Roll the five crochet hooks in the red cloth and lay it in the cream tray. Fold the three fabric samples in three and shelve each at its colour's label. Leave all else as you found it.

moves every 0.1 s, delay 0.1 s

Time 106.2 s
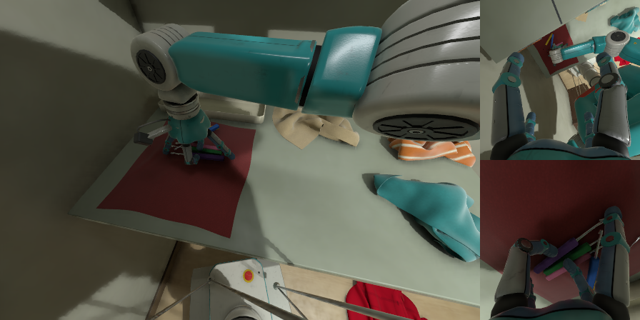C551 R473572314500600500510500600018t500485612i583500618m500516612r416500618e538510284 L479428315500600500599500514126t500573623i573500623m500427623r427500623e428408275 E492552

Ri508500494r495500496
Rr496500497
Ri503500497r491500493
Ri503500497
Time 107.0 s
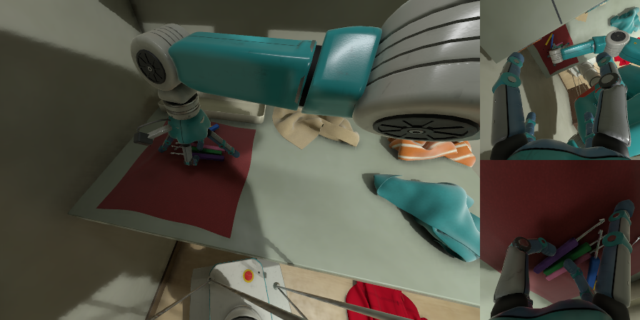C551 R473572314500600500510500600021t500483612i592500612m500517612r404500609e538510284 L479428315500600500599500514126t500573623i573500623m500427623r427500623e428408275 E492552

R500490499t500499499m500501499
R501482499500501500500t500497499m500503499
R501477502500505500500e505494508
R501476505500509500500
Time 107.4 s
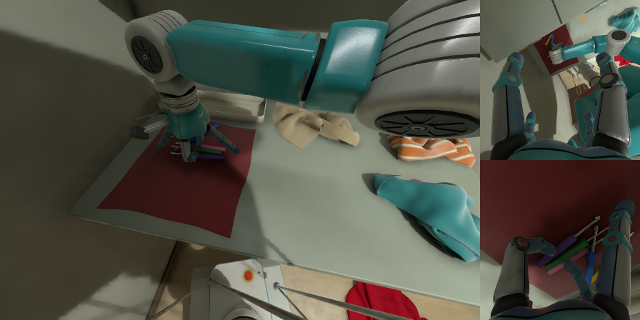C551 R473567314500600500511500599023t500481611i592500612m500518611r404500609e539510284 L479428315500600500599500514126t500573623i573500623m500427623r427500623e428408275 E492552

R501481507500512500500
R501489507500514500500
R500493508500516500500
R500495509500516500500
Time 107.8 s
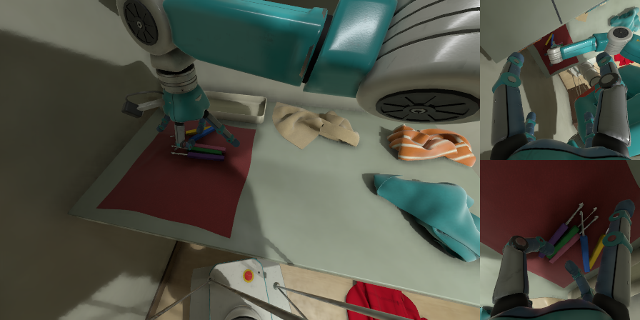C551 R474561317500600500530501595026t500480611i592500612m500520611r404500609e540508287 L479428315500600500599500514126t500573623i573500623m500427623r427500623e428408275 E492552

R500496509500515500500
R501496508500515500500t500499500m500501500
R501497509501515499500
R501498509501515500500
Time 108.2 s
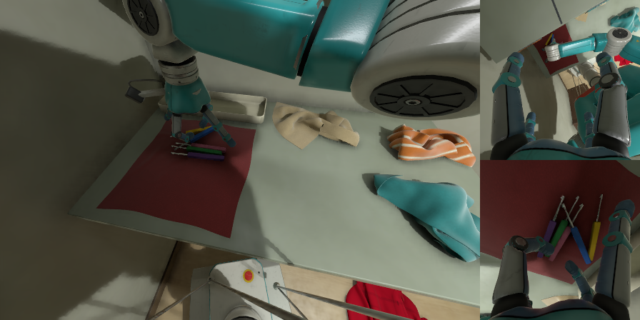C551 R474560321500600499551501586027t500480611i592500612m500520611r404500609e538506287 L479428315500600500599500514126t500573623i573500623m500427623r427500623e428408275 E492552

R500497506500512500500
R500497504500509500500
hold
hold
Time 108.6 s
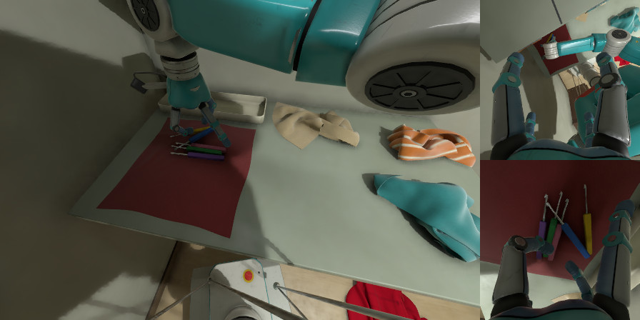C551 R474560324500600500565500576028t500479611i592500612m500521611r404500609e536505287 L479428315500600500599500514126t500573623i573500623m500427623r427500623e428408275 E492552

R501498499500500500500
hold
Rt500500501i503500497m500500501
Rt500494506m500506506
Rt500480513m500522513
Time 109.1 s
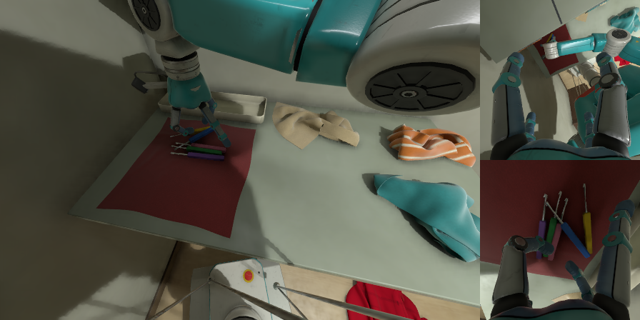C551 R474560324500600500565500576028t500479611i592500612m500521611r404500609e536505287 L479428315500600500599500514126t500573623i573500623m500427623r427500623e428408275 E492552

Rt500462513i505500495m500536513
Rt500456507i506500495m500542507
Rt500467500
Rt500482498i503500497m500521498
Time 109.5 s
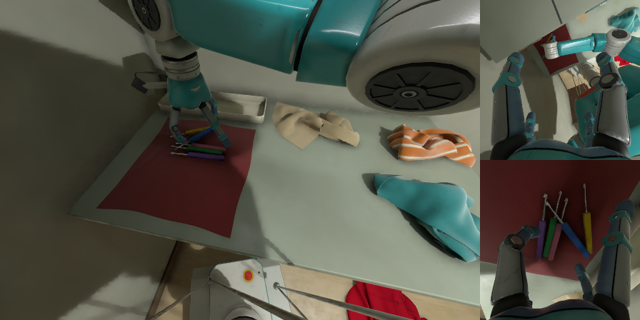C551 R474560324500600500565500576093t500446626i593500612m500552626r404500609e536505287 L479428315500600500599500514126t500573623i573500623m500427623r427500623e428408275 E492552

Rt500493498m500510498
Ri501500499
Rt500501500i502500498m500499500
R500499500500496500500t500506501i502500498m500493502r501500501
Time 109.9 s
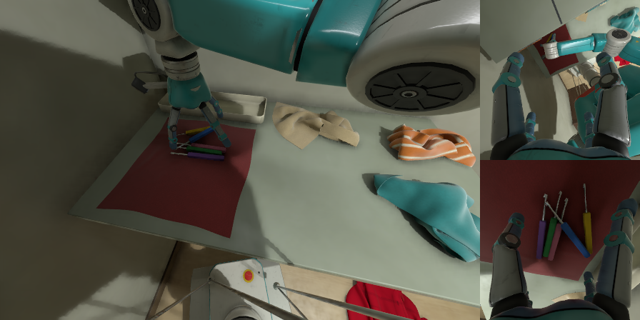C551 R474560324500600500565500576126t500428623i594500611m500572623r404500609e536505287 L479428315500600500599500514126t500573623i573500623m500427623r427500623e428408275 E492552

R499499500500492500500t500504500i502500498m500497500r500500499
R499500501500487500500t500505500m500497500
R499501501500483500500t500507499m500495498
R500500501500481500500t500504500m500499500r498500499
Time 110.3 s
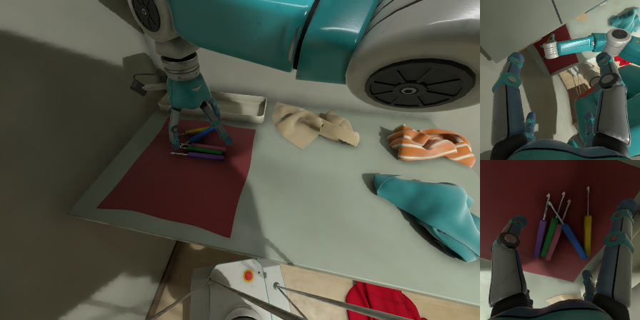C551 R474560325500600500556500583122t500432624i593500611m500568624r405500610e536504288 L479428315500600500599500514126t500573623i573500623m500427623r427500623e428408275 E492552

R500500502500481500500t500504501i501500499m500494501r499500499
R499501502500481500500t500503500i503500497m500496500r497500497
R498501501500481500500t500509499m500490499r498500498
R499500501500482500500m500491499
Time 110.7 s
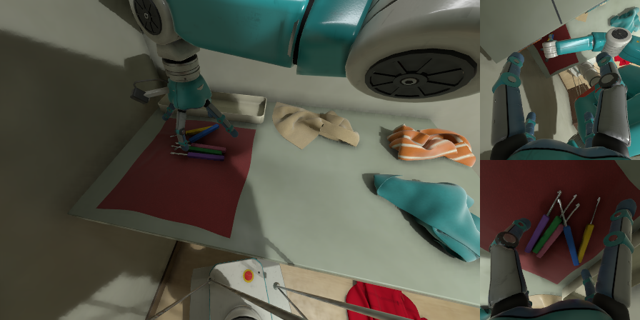C551 R473561326500600499530500595111t500438624i593500612m500563624r405500610e535502288 L479428315500600500599500514126t500573623i573500623m500427623r427500623e428408275 E492552

R500500502500482501500t500508499m500491499
R500500502500481501500t500506500m500489500
R499500502501481500500t500505501m500488500
R499500501500482500500t500506500m500488500
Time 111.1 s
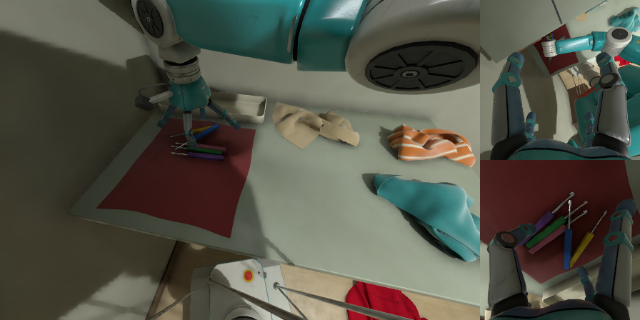C551 R473562327500600499502501600090t500448623i593500611m500552623r404500608e534501289 L479428315500600500599500514126t500573623i573500623m500427623r427500623e428408275 E492552

R499501500500482500500t500507500m500488500
R499500501500481500500t500507500m500489500
R499500502500481500500t500507500
R499501502500481500500t500511500m500490500
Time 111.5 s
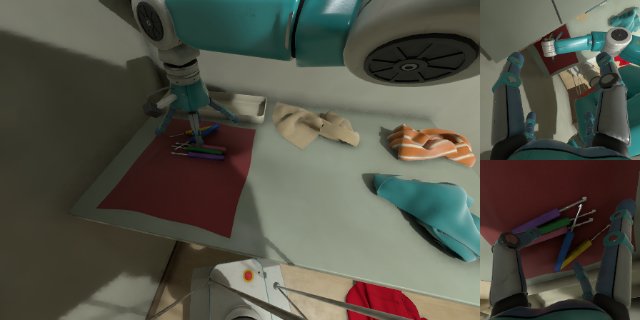C551 R473563328500600500473500596069t500455623i593500611m500538623r404500608e533500289 L479428315500600500599500514126t500573623i573500623m500427623r427500623e428408275 E492552

R500501501500481500500t500512500m500491500
R500500501500482500500t500512500m500489500
R499500502500482500500t500512500
R499500501500485500500t500512500m500494500
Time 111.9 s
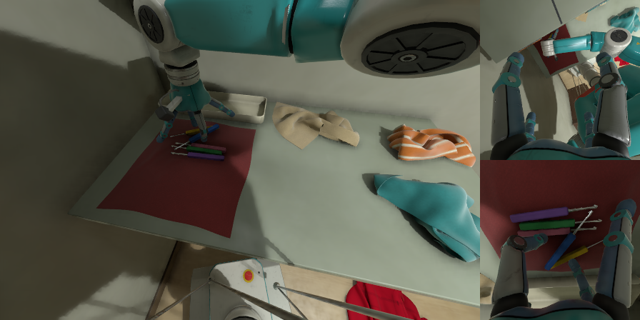C551 R472564329500600499448501585046t500468623i593500611m500528623r404500608e532498290 L479428315500600500599500514126t500573623i573500623m500427623r427500623e428408275 E492552

R499499500500490500500t500505500m500495500
R500498500500495500500t500505500
Rt500503499i503500498m500494498r501500501
Rt500503500i503500497m500498500r499500500
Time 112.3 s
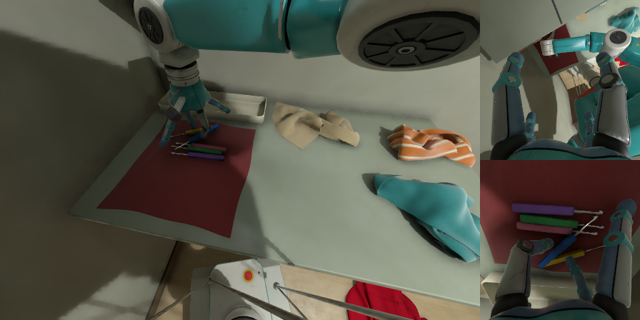C551 R472565329500600499434501575030t500478623i593500611m500521624r404500608e531497290 L479428315500600500599500514126t500573623i573500623m500427623r427500623e428408275 E492552

Rt500501500i503500497
hold
hold
hold
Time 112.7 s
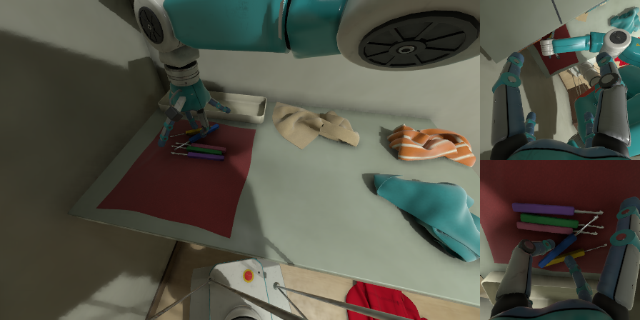C551 R472565329500600499434501575026t500480623i596500609m500519623r405500609e531497290 L479428315500600500599500514126t500573623i573500623m500427623r427500623e428408275 E492552

hold
Rt500505500m500494500r499500499
hold
Rt500505500m500494500
Rt500505500m500494499
Rt500505500m500494499
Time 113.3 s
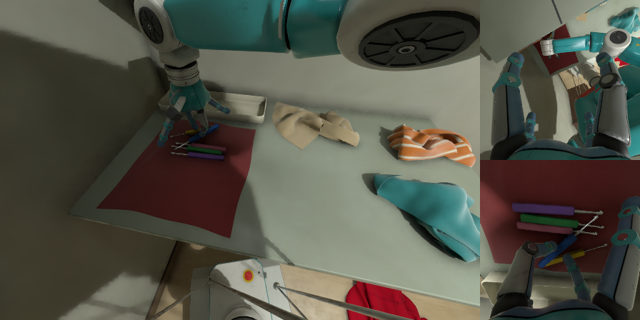C551 R472565329500600499434501575017t500485623i596500608m500515624r405500610e531497290 L479428315500600500599500514126t500573623i573500623m500427623r427500623e428408275 E492552

Rt500505500m500494500
Rt500505500m500495500
Rt500505500m500495500
Rt500505500m500494500
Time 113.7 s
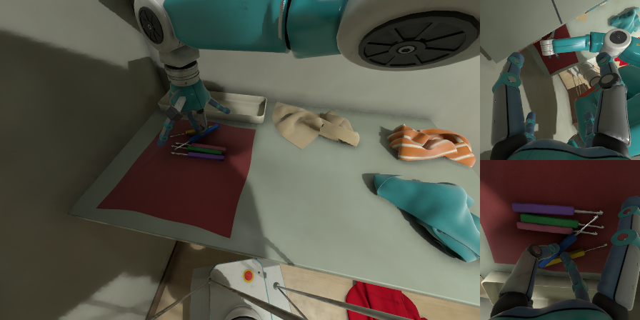C551 R472565329500600499434501575005t500490623i596500608m500509624r405500610e531497290 L479428315500600500599500514126t500573623i573500623m500427623r427500623e428408275 E492552

Rt500505500
Rt500503498i499500501m500494497r499500499
Rt500507496i496500503m500489494r502500501
Rt500507496i495500504r504500503
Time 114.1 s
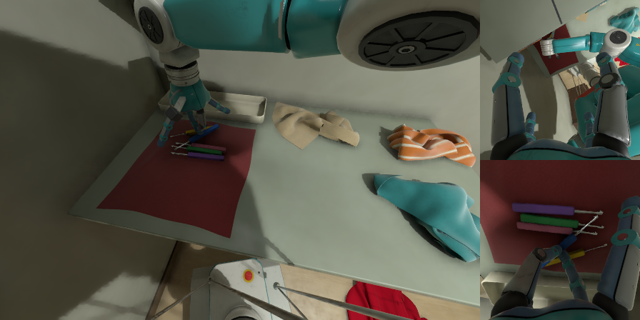C551 R472565329500600499434501575000t500494623i596500609m500505624r405500610e531497290 L479428315500600500599500514126t500573623i573500623m500427623r427500623e428408275 E492552

Ri495500504r505500504
Rt500507497i495500504r503500502
R500499499502500501500t500505497m500492495
R500501500504500503500t500499499i501500499m500499498r498500498
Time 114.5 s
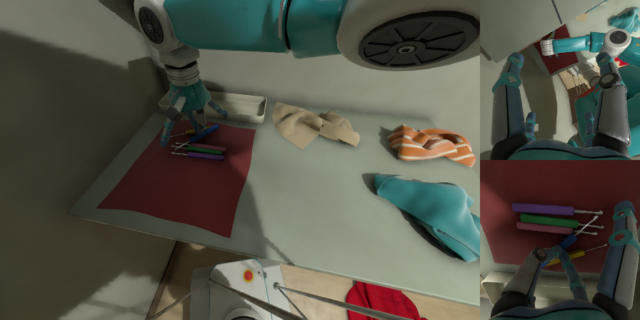C551 R472565329500600500434501575000t500495623i590500613m500504624r413500616e531497290 L479428315500600500599500514126t500573623i573500623m500427623r427500623e428408275 E492552

R501503500504500504500t500494499i506500496m500505499r490500492e514508503
R501504500503500503500t500485500m500516500
R500505499503499502500i505500496
R500507498
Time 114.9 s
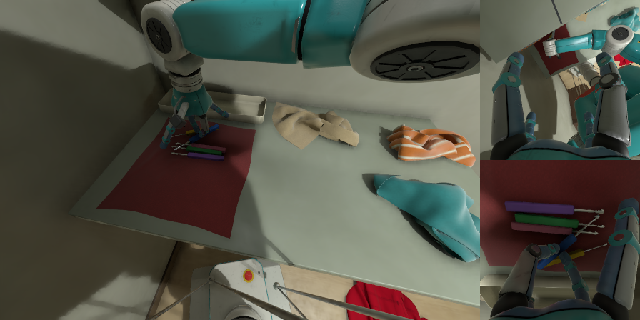C551 R472567329496600505434493575011t500486623i595500610m500511623r408500612e535500290 L479429315500600500599500514126t500573623i573500623m500427623r427500623e428408275 E492552

R500507499
R499507499r497500497
R500505500
R500502499
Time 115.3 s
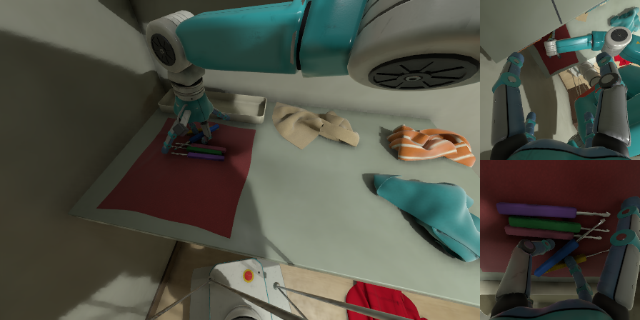C551 R472571329495600506434492575027t500480623i596500609m500520623r406500610e535501289 L479429315500600500599500514126t500573623i573500623m500427623r427500623e428409275 E492552

R500499499
R500498499r497500497
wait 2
Rt500504500m500495500r498500498
Rt500505500m500494500
Rt500505500
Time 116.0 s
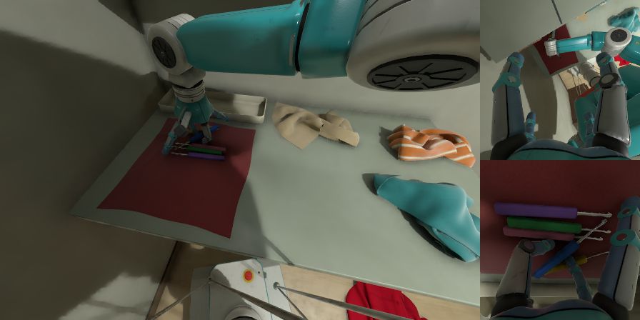C551 R472571329495600506434492575026t500480623i596500609m500520623r406500610e534501289 L479429315500600500599500514126t500573623i573500623m500427623r427500623e428409275 E492552

Rt500505500m500494500
Rt500505500m500494500
Rt500505500m500494500
Rt500505500m500493499
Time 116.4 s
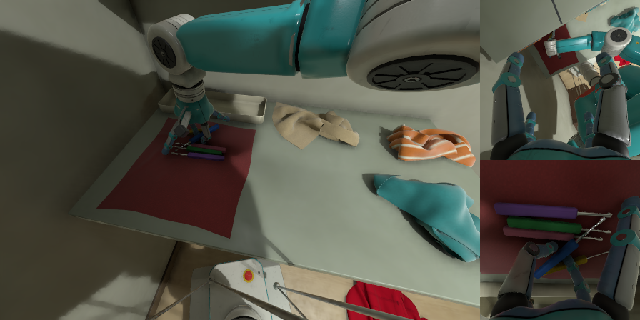C551 R472571329495600506434492575013t500487623i596500609m500513624r406500611e534501289 L479429315500600500599500514126t500573623i573500623m500427623r427500623e428409275 E492552

Rt500502499m500496498
Rt500505497i497500502m500491495r499500499
Rt500506496i495500504m500490494r502500502
Rt500508496i495500504m500489494r504500503
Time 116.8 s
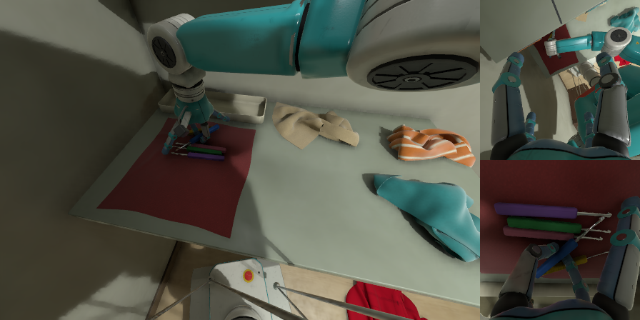C551 R472571329495600506434492575010t500488624i596500609m500511624r406500611e534501289 L479429315500600500599500514126t500573623i573500623m500427623r427500623e428409275 E492552

Ri495500504m500490495r504500503
Rt500507497i495500504r504500503
Ri494500504r505500503
hold
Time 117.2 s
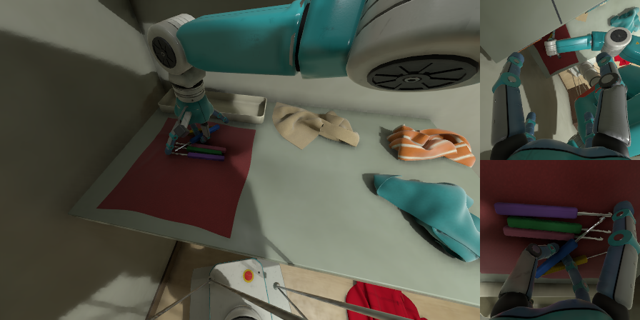C551 R472571329495600506434492575009t500489623i590500614m500511623r411500614e534501289 L479429315500600500599500514126t500573623i573500623m500427623r427500623e428409275 E492552

Ri494500504r504500502
Ri495500503r504500503
Ri495500503r505500503
R499498499i495500503
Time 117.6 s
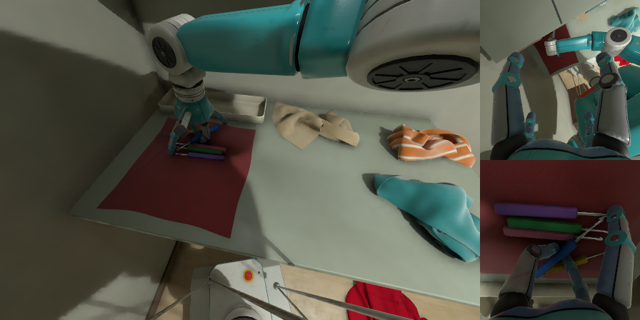C551 R472571329495600506434492575009t500489624i584500618m500511623r416500617e534501289 L479429315500600500599500514126t500573623i573500623m500427623r427500623e428409275 E492552

Ri497500502r501500500
Rr501500500
hold
hold
